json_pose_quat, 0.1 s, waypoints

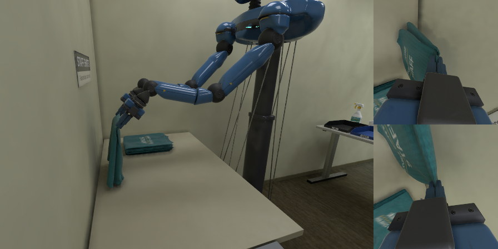R 796 -118 320, 67 0 -74, 74 0 67, 6. L 797 111 320, 67 0 -74, 74 0 67, 6. Base. Camera 806 1026 571, -34 -90 -27, -94 34 3
{"right": {"position": [0.796, -0.118, 0.320], "rotation": [0.254, 0.661, 0.659, 0.255], "gripper": 0.006}, "left": {"position": [0.797, 0.111, 0.320], "rotation": [0.255, 0.661, 0.659, 0.253], "gripper": 0.006}, "base": [0.000, 0.000, 0.000]}

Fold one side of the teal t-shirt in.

{"right": {"position": [0.762, -0.119, 0.293], "rotation": [0.253, 0.661, 0.661, 0.250], "gripper": 0.003}, "left": {"position": [0.759, 0.111, 0.293], "rotation": [0.249, 0.663, 0.661, 0.248], "gripper": 0.004}}
